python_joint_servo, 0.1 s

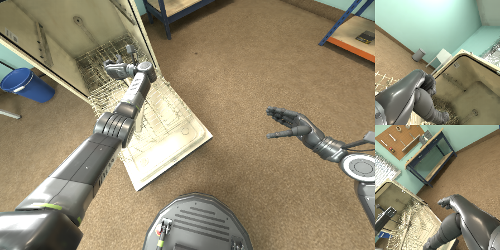R joints 23 44 -3 113 92 -36 37, 561 -191 375, 10 97 -24, 98 -14 -15, 96, tips 15 -12 123, 21 106 124, 4 106 125, -13 107 122, -28 104 102. L joints 85 15 -22 31 115 84 2, 774 531 422, 66 75 -6, 74 -66 -8, 23, tips 13 0 123, 20 -38 66, 6 -38 67, -9 -26 74, -18 -26 76. Torso joints 6. Camera 329 18 800, 38 17 -91, 18 -98 -11
right.servo_j([0.409, 0.761, -0.059, 1.971, 1.608, -0.625, 0.648])
right.gripper.move(0.096)
right.move_thumb(0.015, -0.012, 0.123)
right.move_index(0.021, 0.106, 0.124)
right.move_middle(0.004, 0.106, 0.125)
right.move_ring(-0.013, 0.107, 0.122)
right.move_little(-0.028, 0.104, 0.102)
left.servo_j([1.478, 0.255, -0.379, 0.549, 2.007, 1.465, 0.027])
left.gripper.move(0.023)
left.move_thumb(0.013, 0.000, 0.123)
left.move_index(0.020, -0.038, 0.066)
left.move_middle(0.006, -0.038, 0.067)
left.move_ring(-0.009, -0.026, 0.074)
left.move_little(-0.018, -0.026, 0.076)
torso.move(0.006)

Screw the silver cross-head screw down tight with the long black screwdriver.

left.servo_j([1.477, 0.257, -0.376, 0.563, 2.010, 1.467, 0.012])
left.gripper.move(0.026)
left.move_thumb(0.013, 0.000, 0.124)
left.move_index(0.020, -0.041, 0.063)
left.move_middle(0.006, -0.040, 0.065)
left.move_ring(-0.009, -0.026, 0.075)
left.move_little(-0.015, -0.026, 0.075)
